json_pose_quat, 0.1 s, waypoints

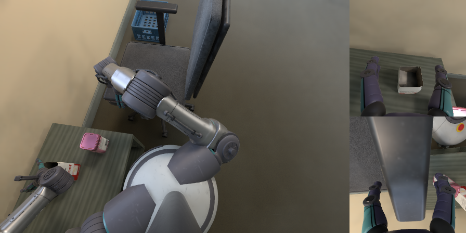R 400 -52 247, 0 0 -100, -71 71 0, 83, tips 0 -49 96, 8 48 97, -8 48 97. L 324 360 244, 59 65 -47, 74 -67 0, 83, tips 0 50 96, 8 -49 97, -8 -49 97. Camera 25 -33 815, 29 -22 -93, -60 -80 0
{"right": {"position": [0.400, -0.052, 0.247], "rotation": [0.001, 0.383, -0.924, -0.001], "gripper": 0.083, "thumb": [0.000, -0.049, 0.096], "index": [0.008, 0.048, 0.097], "middle": [-0.008, 0.048, 0.097]}, "left": {"position": [0.324, 0.360, 0.244], "rotation": [0.208, -0.785, -0.346, -0.470], "gripper": 0.083, "thumb": [0.000, 0.050, 0.096], "index": [0.008, -0.049, 0.097], "middle": [-0.008, -0.049, 0.097]}}

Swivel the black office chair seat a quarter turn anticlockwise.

{"right": {"gripper": 0.076, "thumb": [0.000, -0.043, 0.096], "index": [0.008, 0.042, 0.097], "middle": [-0.008, 0.042, 0.097]}, "left": {"rotation": [0.206, -0.787, -0.345, -0.468]}}
